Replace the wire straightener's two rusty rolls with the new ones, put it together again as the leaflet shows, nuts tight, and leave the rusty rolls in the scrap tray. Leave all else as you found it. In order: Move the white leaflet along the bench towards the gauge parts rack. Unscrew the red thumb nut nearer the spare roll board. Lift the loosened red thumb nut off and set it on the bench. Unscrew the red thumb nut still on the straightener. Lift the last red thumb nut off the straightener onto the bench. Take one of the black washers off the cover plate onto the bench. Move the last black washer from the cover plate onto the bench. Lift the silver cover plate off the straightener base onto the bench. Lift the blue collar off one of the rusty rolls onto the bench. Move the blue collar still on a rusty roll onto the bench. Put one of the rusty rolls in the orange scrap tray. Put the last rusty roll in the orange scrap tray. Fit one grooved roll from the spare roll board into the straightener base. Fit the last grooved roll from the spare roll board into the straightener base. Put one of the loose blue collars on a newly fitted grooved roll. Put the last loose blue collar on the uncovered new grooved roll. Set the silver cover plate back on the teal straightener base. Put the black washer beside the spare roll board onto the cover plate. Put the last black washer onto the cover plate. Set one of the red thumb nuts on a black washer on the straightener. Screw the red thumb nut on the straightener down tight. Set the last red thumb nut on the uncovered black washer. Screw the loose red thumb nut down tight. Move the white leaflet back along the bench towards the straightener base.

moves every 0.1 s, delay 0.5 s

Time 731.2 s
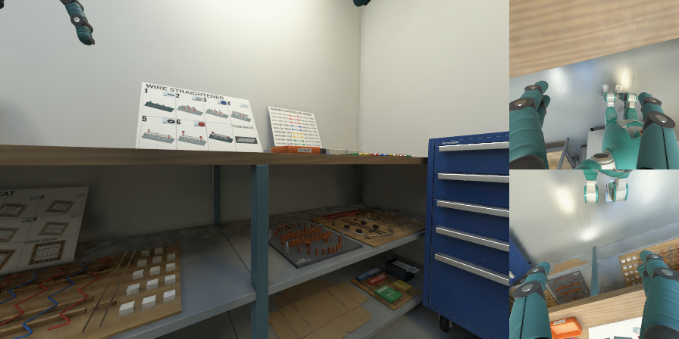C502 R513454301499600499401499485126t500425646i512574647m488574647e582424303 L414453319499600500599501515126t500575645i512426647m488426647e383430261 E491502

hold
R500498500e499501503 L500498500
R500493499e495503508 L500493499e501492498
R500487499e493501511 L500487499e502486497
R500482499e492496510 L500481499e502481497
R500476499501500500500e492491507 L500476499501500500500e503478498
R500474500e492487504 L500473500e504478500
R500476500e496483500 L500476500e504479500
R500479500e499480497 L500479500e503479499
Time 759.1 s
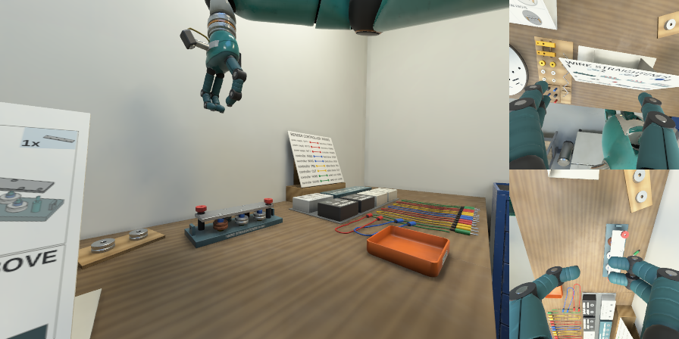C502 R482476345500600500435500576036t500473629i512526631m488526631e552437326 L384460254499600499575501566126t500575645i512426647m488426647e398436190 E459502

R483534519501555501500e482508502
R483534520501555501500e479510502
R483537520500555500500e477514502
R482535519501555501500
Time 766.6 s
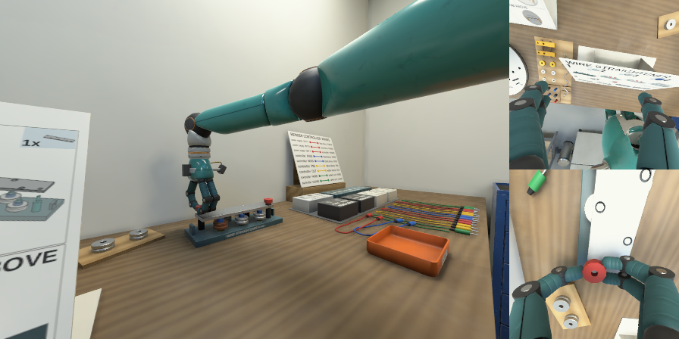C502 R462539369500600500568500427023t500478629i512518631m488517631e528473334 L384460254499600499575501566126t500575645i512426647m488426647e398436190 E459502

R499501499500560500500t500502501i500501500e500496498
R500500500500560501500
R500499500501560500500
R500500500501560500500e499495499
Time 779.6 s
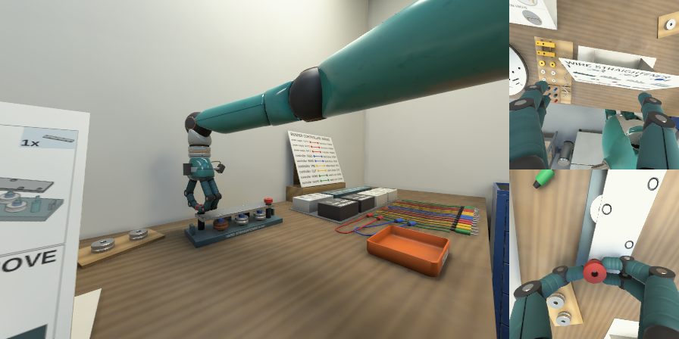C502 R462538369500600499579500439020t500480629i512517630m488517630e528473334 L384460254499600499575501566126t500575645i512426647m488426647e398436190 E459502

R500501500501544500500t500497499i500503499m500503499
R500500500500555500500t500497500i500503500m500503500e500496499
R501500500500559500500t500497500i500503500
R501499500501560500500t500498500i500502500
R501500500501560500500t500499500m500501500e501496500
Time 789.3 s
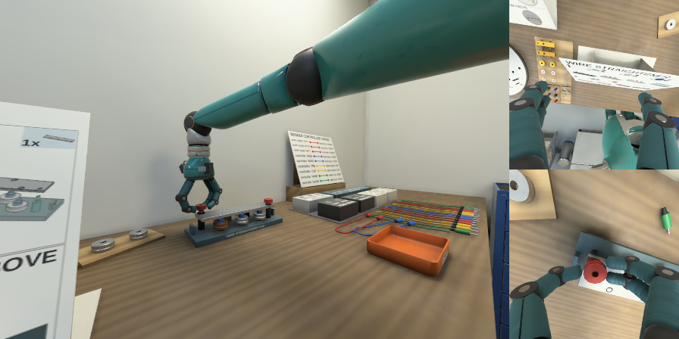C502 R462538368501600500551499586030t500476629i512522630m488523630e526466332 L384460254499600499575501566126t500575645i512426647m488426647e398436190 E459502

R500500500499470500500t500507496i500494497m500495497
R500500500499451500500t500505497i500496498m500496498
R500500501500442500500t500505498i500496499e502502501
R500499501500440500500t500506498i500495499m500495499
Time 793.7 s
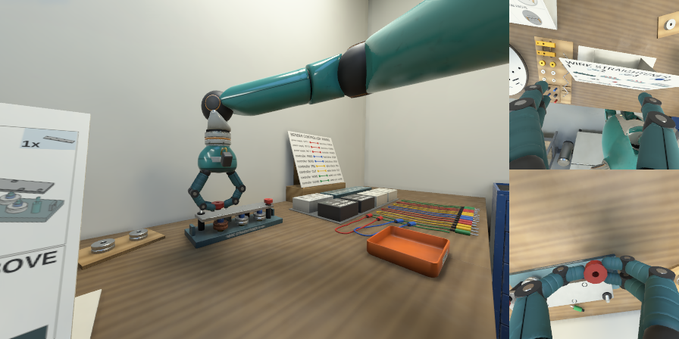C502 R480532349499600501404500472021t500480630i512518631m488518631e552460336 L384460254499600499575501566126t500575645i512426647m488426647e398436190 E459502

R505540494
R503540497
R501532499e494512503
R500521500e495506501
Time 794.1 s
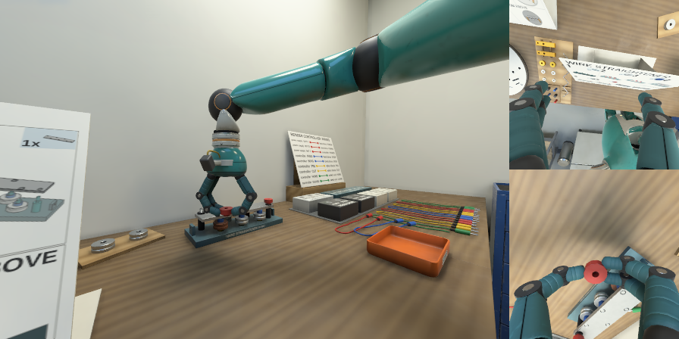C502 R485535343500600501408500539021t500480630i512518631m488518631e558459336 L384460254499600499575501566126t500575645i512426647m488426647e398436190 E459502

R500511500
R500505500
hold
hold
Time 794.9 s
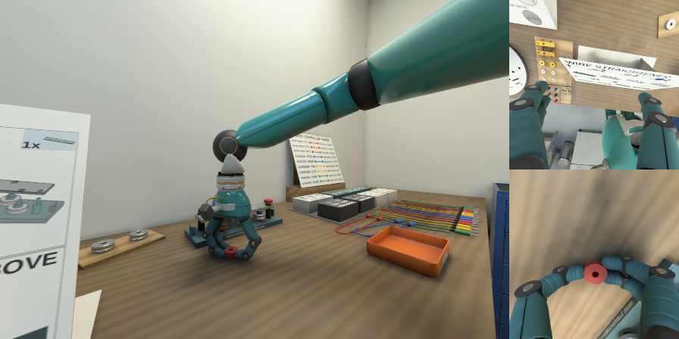C502 R487555342500600500411500545021t500480629i512518631m488518630e556466337 L384460254499600499575501566126t500575645i512426647m488426647e398436190 E459502

Rt500498500i500502500m500502500
Rt500497500i500503500m500503500
Rt500496500i500504500m500504500
Rt500494500i500506500m500505500
Rt500496500
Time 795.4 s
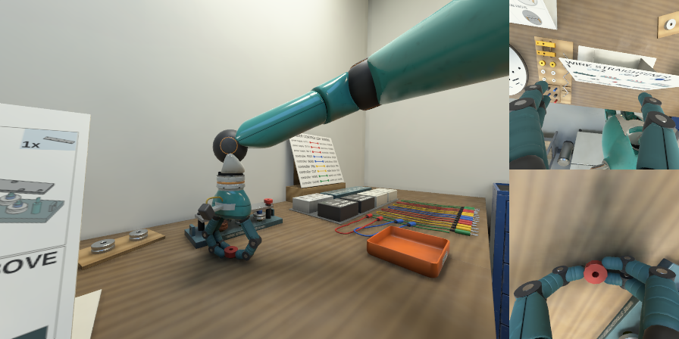C502 R487555342500600500411500545022t500479630i512519631m488519631e556466337 L384460254499600499575501566126t500575645i512426647m488426647e398436190 E459502

hold
hold
hold
hold
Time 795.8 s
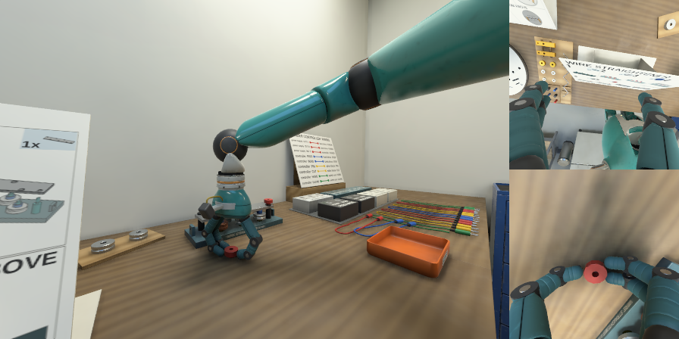C502 R487555342500600500411500545031t500475630i512523631m488524631e556466337 L384460254499600499575501566126t500575645i512426647m488426647e398436190 E459502

hold
R500499500
R500495500
R500483500
R500469500
R501458503
R504455508500503500500
R508464517500518500500e510484495
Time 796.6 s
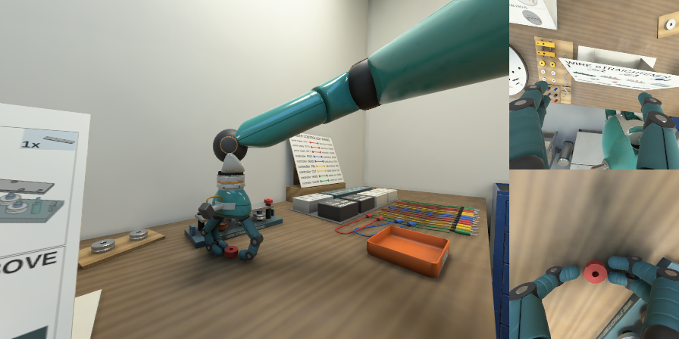C502 R487554342500600500411500545036t500473630i512526631m488526631e556466337 L384460254499600499575501566126t500575645i512426647m488426647e398436190 E459502

R511478525500534500500e508488496
R513490529500546500500
R514496531500552500500
R514499532500554500500
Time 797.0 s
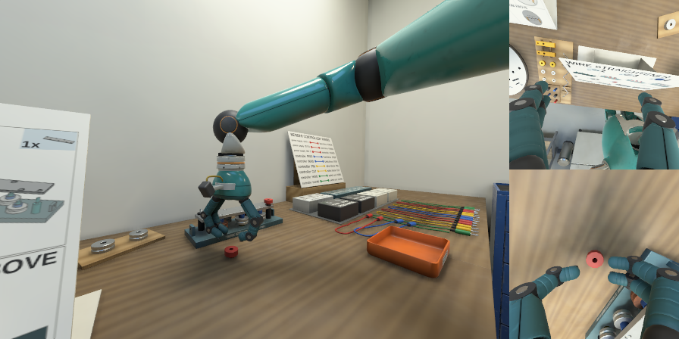C502 R487540343500600500411499545036t500473630i512526631m488526631e560460336 L384460254499600499575501566126t500575645i512426647m488426647e398436190 E459502

R515500532501555500500e501499500
R515500531501555499500e499499500
R514500531501554500500e498499500
R514500532501554500500
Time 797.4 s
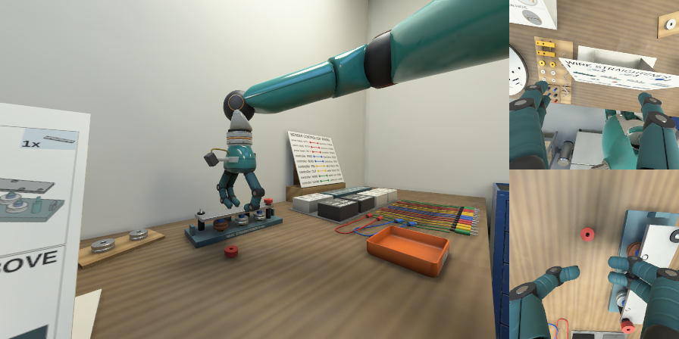C502 R493531355500600500456500590036t500473630i512526631m488526631e563457335 L384460255499600499575501566126t500575645i512426647m488426647e398436190 E459502

R514501532500555500500
R514501531501555500500
R514500531501554500500
R515500531501554500500e490503502
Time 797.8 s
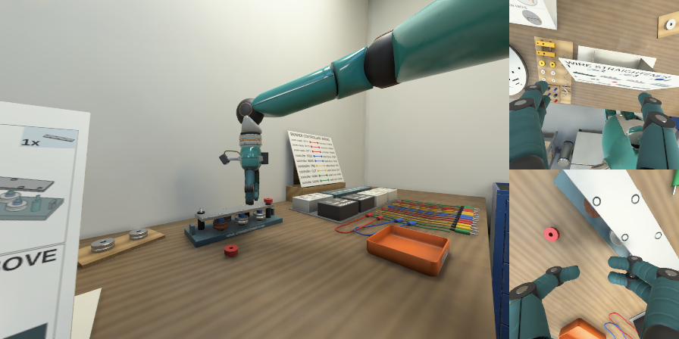C502 R498531367501600500525500597036t500473630i512526631m488526631e564456334 L384460254499600499575501566126t500575645i512426647m488426647e398436190 E459502

R514500530501552500500e487503502
R510499524501541500500e488503502
R507500516501528500500
R503500508501514500500
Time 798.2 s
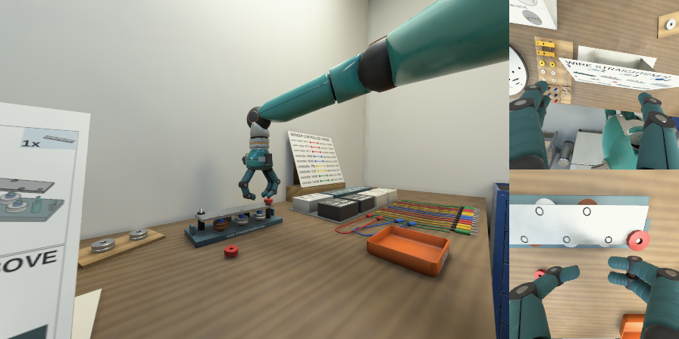C502 R505531383500600499592500538036t500473630i512526631m488526631e561459335 L384460254499600499575501566126t500575645i512426647m488426647e398436190 E459502

R501499502500504500500
hold
hold
hold
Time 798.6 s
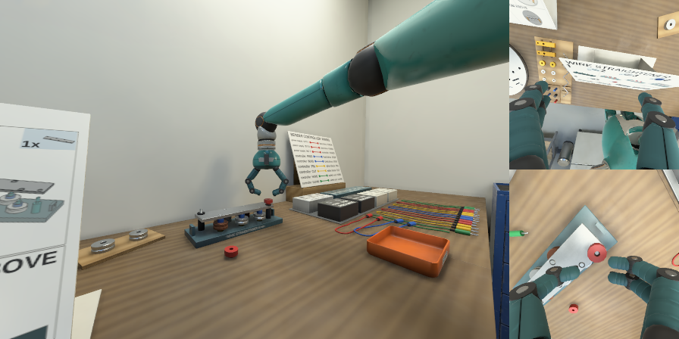C502 R510531393500600499598500482036t500473630i512526631m488526631e557460336 L384460255499600499575501566126t500575645i512426647m488426647e398436190 E459502

R500504501500514500500
R500509501501526500500
R500515500501520500500
R500517500500509500500
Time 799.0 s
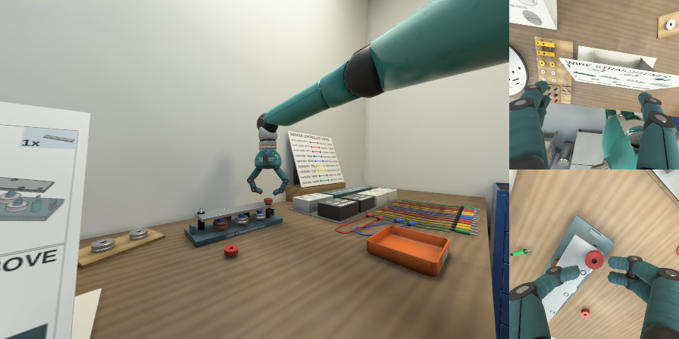C502 R510531394500600499597500474036t500473630i512526631m488526631e556461336 L384460254499600499575501566126t500575645i512426647m488426647e398436190 E459502

R501514500
R500508500
hold
hold
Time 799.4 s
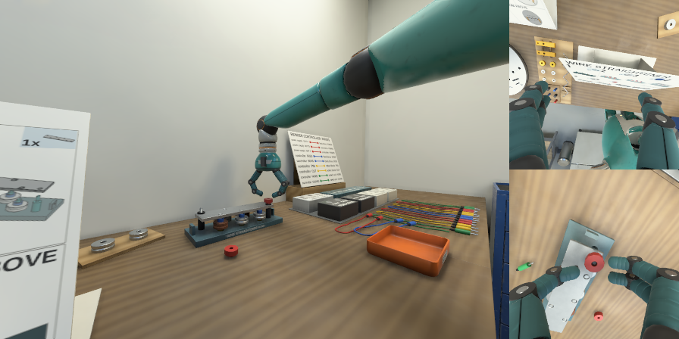C502 R510534394500600500587500451036t500473630i512526631m488526631e556462337 L384460254499600499575501566126t500575645i512426647m488426647e398436190 E459502

R500501500
R500501500
hold
hold
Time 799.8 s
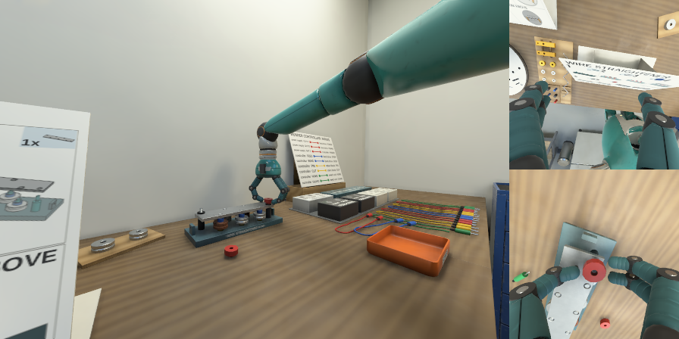C502 R510539394500600500586500449036t500473630i512526631m488526631e556464337 L384460254499600499575501566126t500575645i512426647m488426647e398436190 E459502

Rt500507500i500491500m500492500
R500500500500499500500i500489500m500489500
Ri500494500m500493500
R500500500500499500500i500499499m500495500
R500500500500498500500t500500499i500496498m500499499
R500500500500497500500t500506495i500491495m500494496
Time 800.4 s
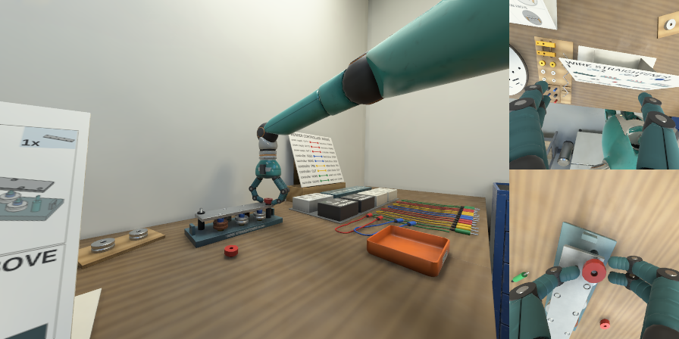C502 R510539394500600499586500449033t500474630i512524631m488524631e556464337 L384460254499600499575501566126t500575645i512426647m488426647e398436190 E459502

R500500500500496500500t500509494i500489495m500492495
R499499500500492500500i500491496
R499499500500478500500t500510496i500489496m500492497
R499499500500463500500e500500500
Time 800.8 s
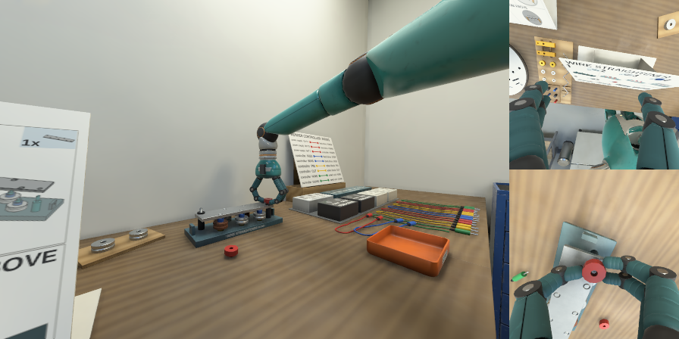C502 R510539394500600500587500451023t500478630i512519631m488517631e556464337 L384460254499600499575501566126t500575645i512426647m488426647e398436190 E459502

R499499499500451500500t500511495i500488495m500491497
R499499499499443500500t500510495i500489495m500492497
R499499499499440500500t500511495i500488495m500491496e501503501
R499499499499439500500t500512494i500487494m500490495
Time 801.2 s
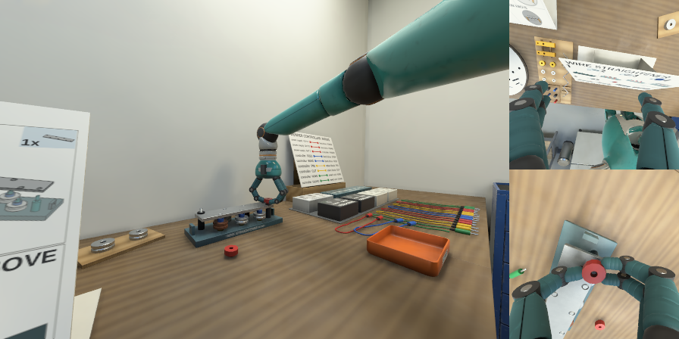C502 R510539394500600500592500461019t500480628i512517630m488515629e556464337 L384460255499600499575501566126t500575645i512426647m488426647e398436190 E459502

R499499499500439500500t500513492i500486493m500489494
R499500499499440500500t500513493e502502500
R498499499499440500500t500512494i500486494m500490495
R498499499499439500500
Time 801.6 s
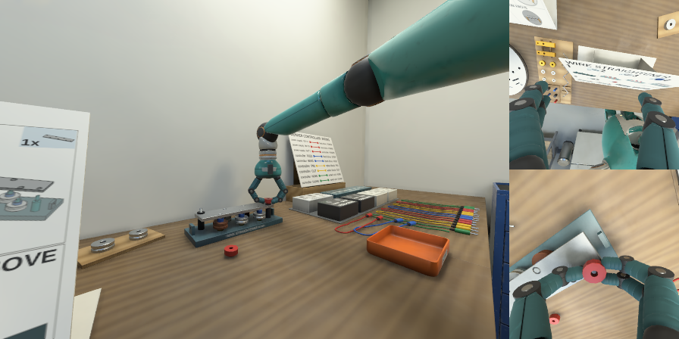C502 R511539394500600500594500534019t500480629i512517631m488515630e557465337 L384460254499600499575501566126t500575645i512426647m488426647e398436190 E459502

R498499499499439500500
R498500498499439500500e500501500
R498500498499439500500t500511494i500488494
R498499498499439500500
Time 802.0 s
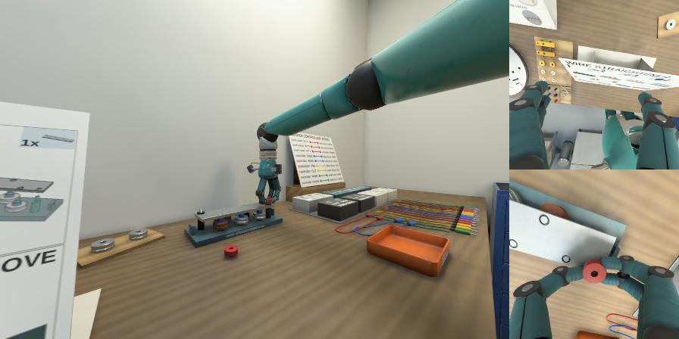C502 R511539394501600500532500595018t500481629i512517631m488515630e558466337 L384460255499600499575501566126t500575645i512426647m488426647e398436190 E459502

R499500498499440500500m500491495
R499500498500440500500m500491496e501501501
R499499497500439499500t500510495i500489495
R499499497500439499500
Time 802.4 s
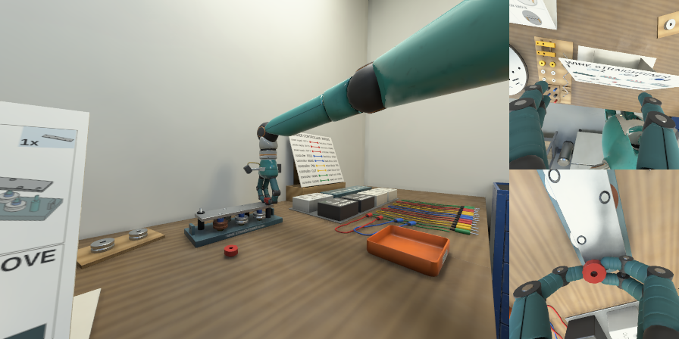C502 R511539394500600501437499578018t500480629i512516631m488515630e559468337 L384460254499600499575501566126t500575645i512426647m488426647e398436189 E459502

R499500498499439499500
R500500498499439500500e500502500
R500500498499440500500
R500500498499440499500
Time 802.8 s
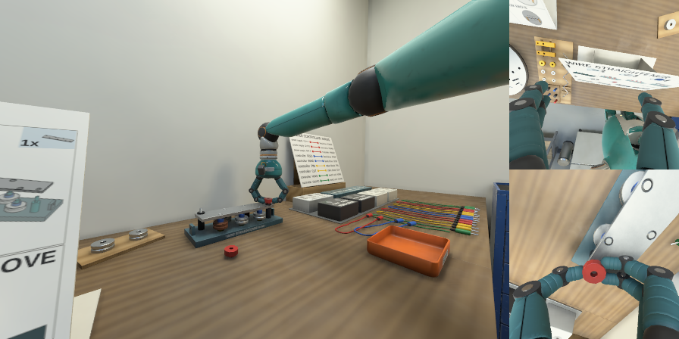C502 R511539394499600501400499499018t500480629i512516631m488515630e559469338 L384460254499600499575501566126t500575645i512426647m488426647e398436189 E459502

R500500498500439499500i500490495m500493496
R500500499500439500500e501500500
R500500499499440500500
R500499499499444500500
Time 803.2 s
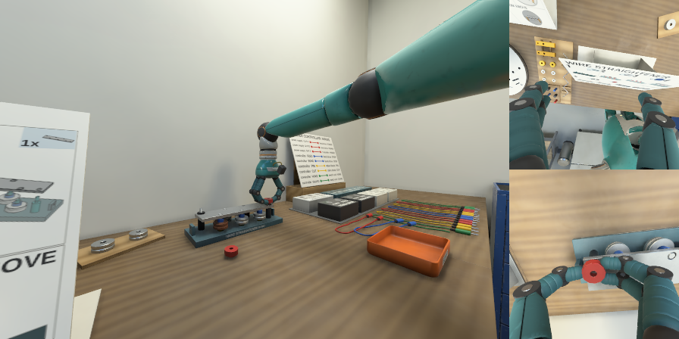C502 R510539394499600500430499428019t500479629i512516631m488514630e559471338 L384460254499600499575501566126t500575645i512426647m488426647e398436189 E459502

R500500500500464500500
R500500500
R500500500500498500500t500509495i500491496m500494497
Rt500507496i500493497m500496498
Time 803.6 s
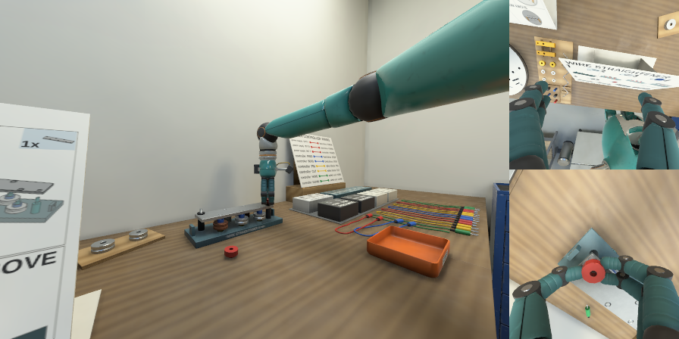C502 R510539394500600499523500403019t500479629i512516631m488514630e559472338 L384460254499600499575501566126t500575645i512426647m488426647e398436190 E459502

hold
Rt500506497i500494497m500496498
R500500500500503500500t500502499i500498499m500498499
R500500500500509500500t500499500i500501500m500501500
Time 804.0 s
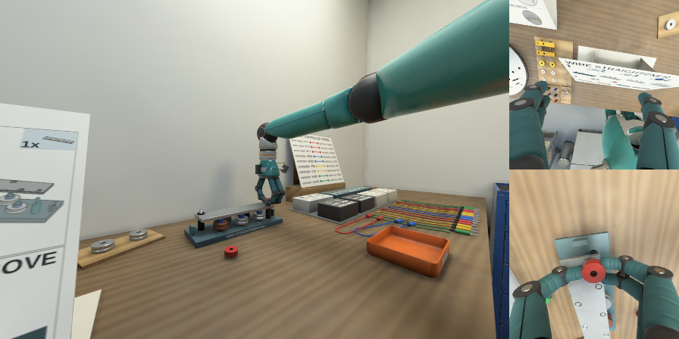C502 R510539394500600499553500415019t500479629i512516631m488514630e559473338 L384460254499600499575501566126t500575645i512426647m488426647e398436190 E459502

R500500500501525500500t500498500i500502500m500502500
R500500500501542500500t500497500i500503500m500503500e500495500
R500500500500553500500t500496500i500504500m500504500
R500499500500558500500i500505499m500506500
R500500500500560500500e500496499
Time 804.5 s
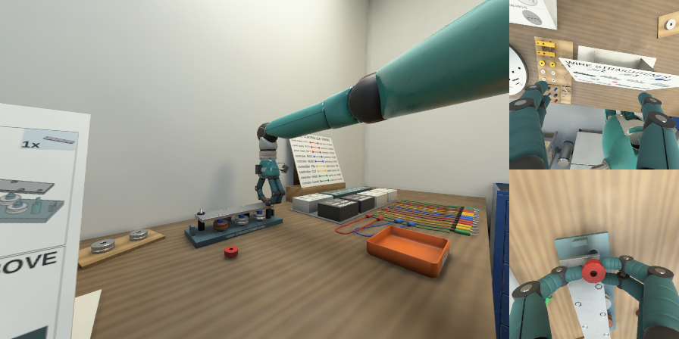C502 R510539394500600499550499413020t500478629i512517631m488515630e559473338 L384460254499600499575501566126t500575645i512426647m488426647e398436190 E459502

R501500500501560500500t500501500i500502500
R500500499501560500500t500502500
R500499499500561500500
R500500500500561500500e497496500
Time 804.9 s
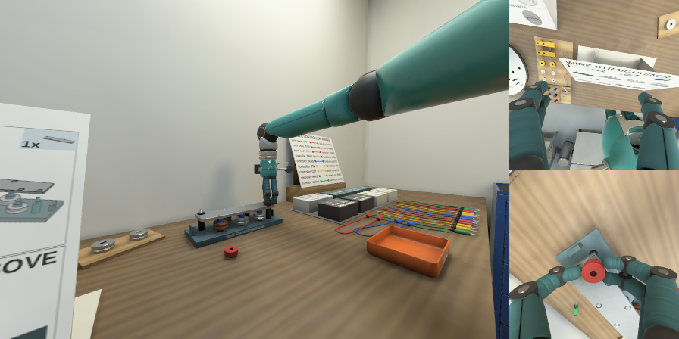C502 R510539394499600500488499401028t500475629i512521631m488519630e559472338 L384460254499600499575501566126t500575645i512426647m488426647e398436190 E459502

R500500500501560500500
R499500500501560500500
R500500500501560500500e499496499
R500500500500560500500
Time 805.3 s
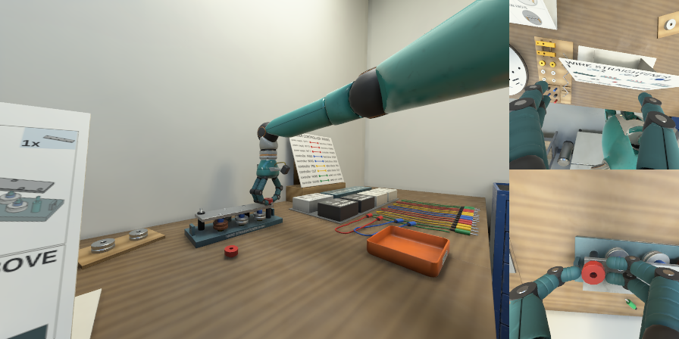C502 R510539394500600500415500447031t500475629i512524631m488523630e560470338 L384460254499600499575501566126t500575645i512426647m488426647e398436190 E459502

R500500500501561501500
R500500500501561501500e499496500
R500500500500560500500
R499499500500560500500
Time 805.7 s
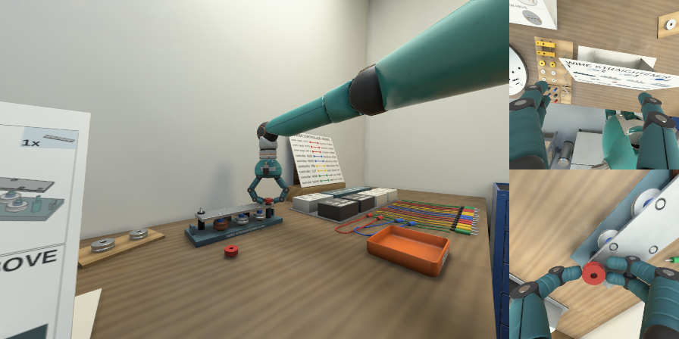C502 R510538394500600501406500534030t500476629i512524631m488523630e559468338 L384460254499600499575501566126t500575645i512426647m488426647e398436190 E459502

R500501499501561500500e498496500
R501500500501561500500
R500499500501560500500
R500500500500560500500e497497499
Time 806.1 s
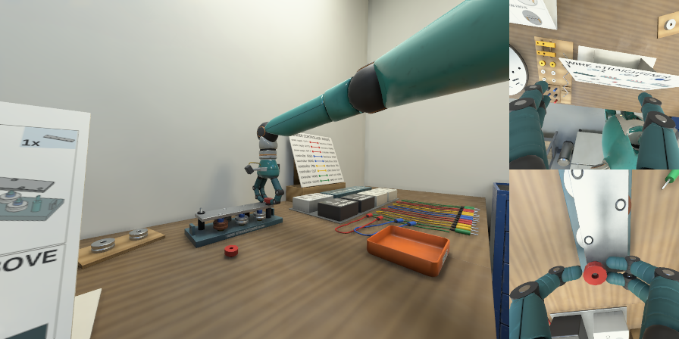C502 R510538394500600500478500598030t500476629i512524631m488523630e558467337 L384460254499600499575501566126t500575645i512426647m488426647e398436190 E459502

R500500500500560500500
R500500501501560500500
R500500500501560500500e498495499
R500500500501561500500
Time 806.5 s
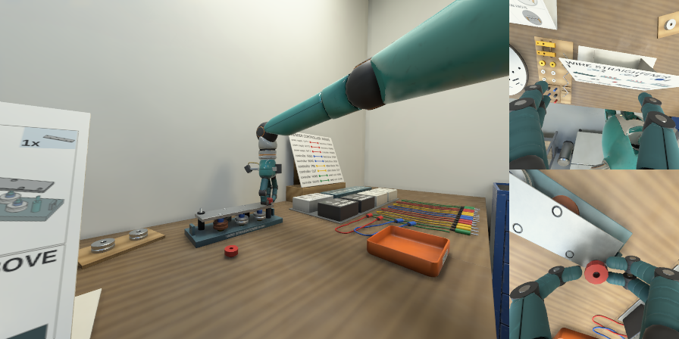C502 R510538394501600500554500584030t500476629i512524631m488523630e557466337 L384460254499600499575501566126t500575645i512426647m488426647e398436190 E459502

R500500500501557500500
R500500500500535500500
R500500500500513500500
hold
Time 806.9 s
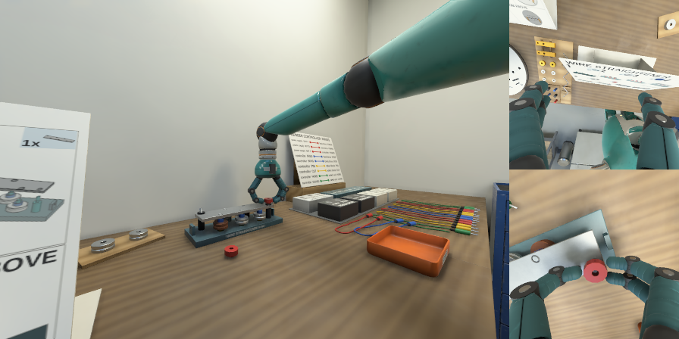C502 R510539394500600500599500511030t500476629i512524631m488523630e556465337 L384460254499600499575501566126t500575645i512426647m488426647e398436190 E459502

hold
R500500500500498500500t500504500i500495500m500496500
R500500500500497500500t500505500m500495500
R500500500500496500500i500495499m500495500
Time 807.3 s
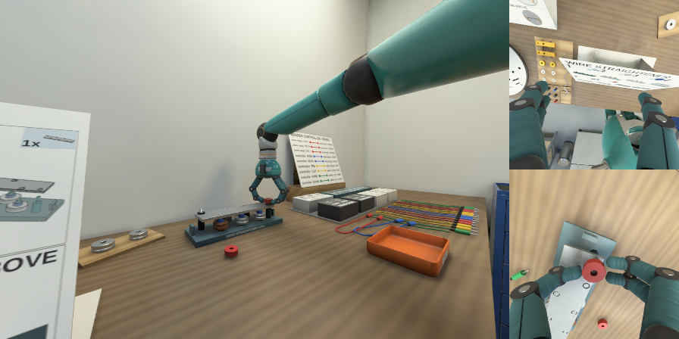C502 R510538394500600499585500448030t500476629i512524631m488523630e556464337 L384460254499600499575501566126t500575645i512426647m488426647e398436190 E459502

R500500500500491500500t500499500i500499499m500501500
R500500500500476500500t500501498i500497498m500499499e499499500
R500500500499460500500t500504497i500495497m500497498
R500499500499448500500i500496499
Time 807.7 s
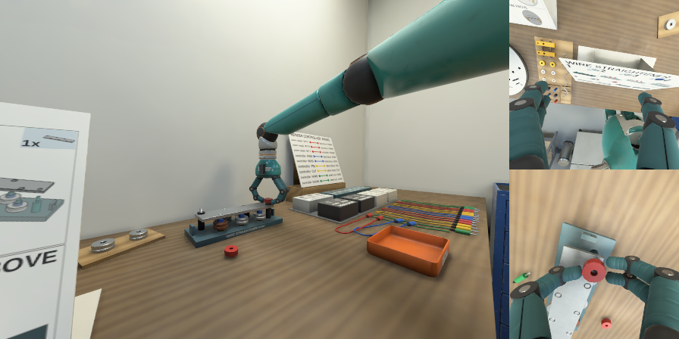C502 R510539394500600500586500449026t500478629i512521631m488521630e556464337 L384460254499600499575501566126t500575645i512426647m488426647e398436190 E459502

R500500500500442500500
R500500500500440500500t500503499e503501500
R500500500499440500500t500504499i500496499
R499500500499440500500t500505498i500496498m500497498
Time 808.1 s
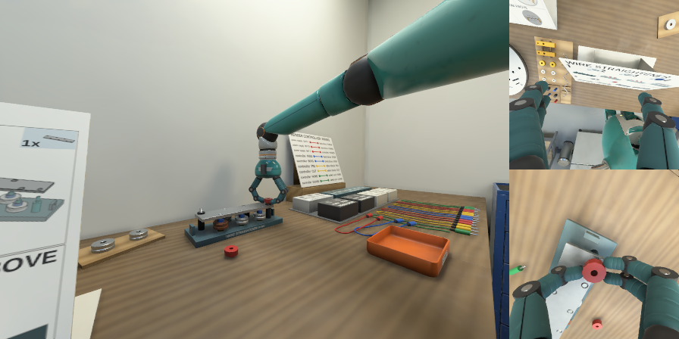C502 R510539394500600500596500472023t500479629i512519630m488519630e556464337 L384460254499600499575501566126t500575645i512426647m488426647e398436189 E459502

R499500500499440500500m500496498
R499500500499439500500t500507498i500493498m500494498e502501499
R499500500500439500500
R499500499500439500500
